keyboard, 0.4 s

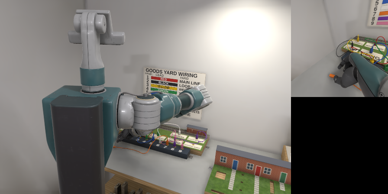R -136 616 1148, -71 71 1, 2 0 100, 13, tips 15 27 124, 15 67 125, 6 43 74, -10 40 66, -22 39 60. Camera 675, 1 30 95, 100 -2 0

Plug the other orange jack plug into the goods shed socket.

> f1
